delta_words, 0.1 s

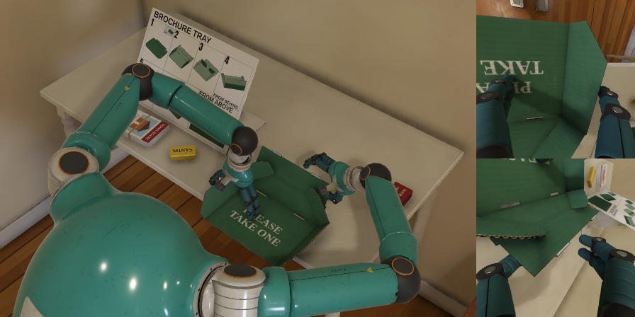R 204 1271 1202, -47 64 60, -40 -77 50, 74, tips 0 -47 146, 12 44 147, -12 44 146. L -20 1340 1201, -12 99 11, -74 -16 65, 126, tips 0 75 146, 12 -73 147, -12 -74 147. Base. Camera 1369, 0 70 71, 100 0 0

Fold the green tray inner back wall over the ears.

R left 12 up 12 near 13 cw 7 close 4t500503500i500500500m500500500 L left 1 down 7 tipaway 1 tipleft 2t500500500i500500500m500499500 B500500500
